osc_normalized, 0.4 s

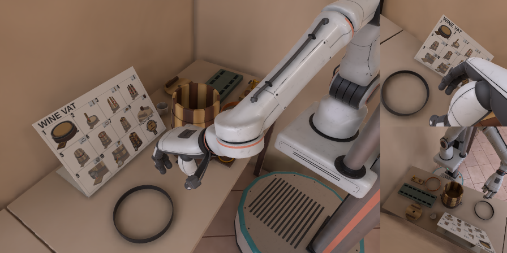R 261 600 959, 8 0 -100, 99 11 8, 63, tips 22 23 177, 33 107 178, 9 108 178, -14 57 94, -30 55 85. Camera -69 865 1533, 53 -51 -68, -69 -72 0

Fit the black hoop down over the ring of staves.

[-0.098, 0.245, -0.348, -0.003, -0.012, 0.068, 0.25, 0.000, 0.048, 0.000, 0.000, -0.033, 0.000, 0.000, -0.034, 0.000, 0.000, 0.000, 0.000, 0.000, 0.000, 0.000]
